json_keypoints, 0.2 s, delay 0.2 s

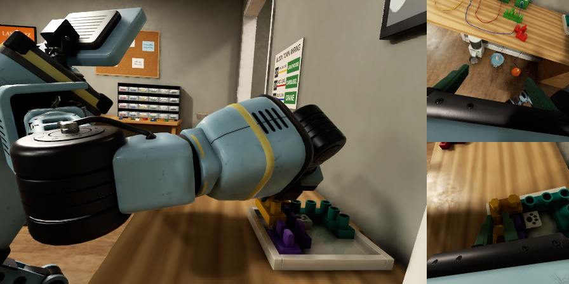R 396 -559 76, 44 55 -71, 78 -63 0, 19. L 318 251 263, 56 -46 -69, -64 -77 0, 110. Base. Camera -71 -847 269, 70 70 -16, 71 -70 6
{"right": {"points": [343.1, -624.9, 161.5, 380.5, -546.6, 76.3, 411.1, -571.2, 76.2]}, "left": {"points": [250.8, 305.4, 346.5, 276.4, 200.4, 263.3, 359.0, 300.7, 263.5]}, "base": [0.0, 0.0, 0.000]}

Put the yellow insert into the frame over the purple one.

{"right": {"points": [343.1, -624.5, 147.8, 384.2, -549.3, 62.5, 407.5, -568.1, 62.4]}, "left": {"points": [250.8, 305.5, 346.5, 276.3, 200.4, 263.2, 359.0, 300.8, 263.4]}}
